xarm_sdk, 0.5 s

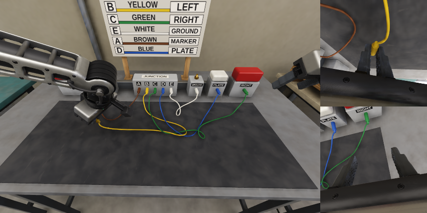R 449 -384 172, 50 -1 -86, -2 -100 0, 66. L 420 223 55, 21 45 -87, -90 43 1, 12. Base. Head 0 43. Camera 123 0 387, 73 0 -68, 0 -100 0
right.set_servo_cartesian([449.0, -384.0, 172.1, 179.9, -30.3, -1.4])
right.set_gripper_position(506)
left.set_servo_cartesian([419.9, 222.8, 55.4, 179.6, 29.8, -115.8])
left.set_gripper_position(89)
base.move(0.0, 0.0, 0.0)
head.move(0.0, 42.9)

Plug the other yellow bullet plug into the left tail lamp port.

left.set_servo_cartesian([424.4, 235.1, 56.8, 179.7, 29.8, -119.0])
left.set_gripper_position(1)
